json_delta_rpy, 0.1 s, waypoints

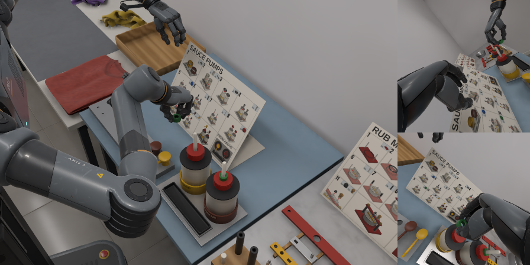R 507 -4 1165, 0 1 -100, 94 34 0, 17, tips 16 28 123, 25 60 125, 6 62 124, -13 42 57. L 598 313 1201, 18 -33 -93, -46 80 -37, 40, tips 16 -18 124, 26 -75 125, 6 -75 125, -13 -40 67. Base. Camera 293 -784 1967, 23 63 -74, 94 -35 0

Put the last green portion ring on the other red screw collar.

{"right": {"position": {"x": 30.6, "y": -33.8, "z": -3.6}, "rotation": {"roll": -0.2, "pitch": 0.0, "yaw": -3.8}, "grip": 0.02, "thumb": {"thumb_x": 1.3, "thumb_y": 11.2, "thumb_z": -2.7}, "index": {"index_x": -0.4, "index_y": -6.1, "index_z": -2.1}, "middle": {"middle_x": 0.0, "middle_y": -4.4, "middle_z": -1.8}, "ring": {"ring_x": 0.0, "ring_y": 1.0, "ring_z": -1.0}}, "left": {"position": {"x": 0.2, "y": -0.1, "z": -0.7}, "rotation": {"roll": 0.1, "pitch": 0.3, "yaw": -0.2}, "grip": 0.41, "thumb": {"thumb_x": 0.1, "thumb_y": 0.3, "thumb_z": 0.0}, "index": {"index_x": 0.0, "index_y": 0.1, "index_z": 0.5}, "middle": {"middle_x": 0.0, "middle_y": -0.1, "middle_z": 0.1}, "ring": {"ring_x": 0.0, "ring_y": 0.0, "ring_z": 0.1}}, "base": {"forward": 0.1, "left": 0.0, "turn_left": 0.0}}
